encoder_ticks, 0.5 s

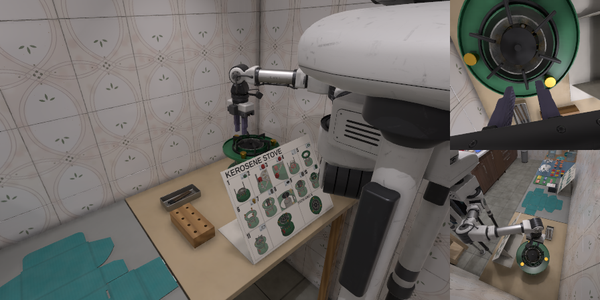R joints 62 105 -89 90 -75 91 -61, 768 -143 269, 0 0 -100, -100 -1 0, 33. Torso joints 659. Base. Camera 21 462 671, 73 -51 -45, -59 -80 -5
2748,3245,1041,3076,1195,3085,1351,33,659,0,0,2048

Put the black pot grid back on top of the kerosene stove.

2732,3317,1110,3059,1268,3156,1378,110,659,0,0,2048
